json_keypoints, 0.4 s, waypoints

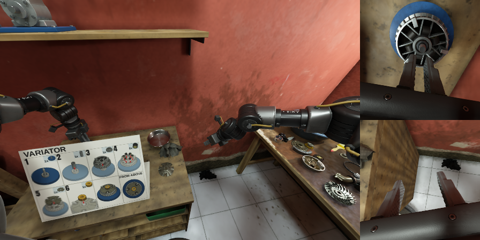R 607 -94 103, 39 31 -87, 63 -78 0, 55. L 518 613 91, 1 0 -100, 93 36 0, 14. Base. Camera 135 12 622, 77 11 -63, 14 -99 0
{"right": {"points": [560.8, -131.7, 207.0, 583.8, -64.8, 103.0, 631.0, -123.1, 103.0]}, "left": {"points": [517.4, 612.8, 210.7, 534.0, 618.9, 90.8, 502.0, 606.7, 90.6]}, "base": [0.0, 0.0, 0.000]}

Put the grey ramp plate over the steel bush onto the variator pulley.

{"right": {"points": [560.6, -132.1, 207.0, 583.7, -65.2, 103.1, 630.9, -123.5, 103.1]}, "left": {"points": [531.3, 519.1, 227.2, 573.7, 538.3, 108.0, 492.8, 502.8, 106.3]}}
